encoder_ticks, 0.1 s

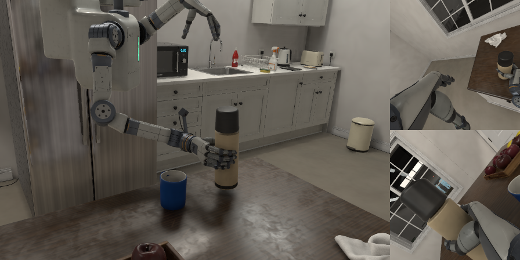R joints 5 27 -25 80 105 51 20, 541 -317 152, 100 9 0, 9 -100 0, 55, tips 16 13 124, 20 83 125, 4 81 125, -13 84 122, -29 87 109. L joints 128 9 -84 98 -88 96 -91, 379 -65 477, 0 0 -100, -100 0 0, 96, tips 15 12 123, 21 -106 124, 4 -106 125, -13 -107 122, -28 -104 102. Torso joints 766. Camera 585 -1290 539, -16 93 -32, 98 18 4
2108,2350,1761,2955,3238,2629,2275,55,16,13,124,20,83,125,4,81,125,-13,84,122,-29,87,109,3503,2152,1096,3162,1044,3144,1011,96,15,12,123,21,-106,124,4,-106,125,-13,-107,122,-28,-104,102,766

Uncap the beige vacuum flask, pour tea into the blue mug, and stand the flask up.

2088,2353,1755,2984,3233,2627,2270,40,17,59,109,20,61,122,4,69,122,-12,76,121,-26,81,110,3504,2153,1097,3164,1045,3144,1013,96,15,12,123,21,-106,124,4,-106,125,-13,-107,122,-28,-104,102,767
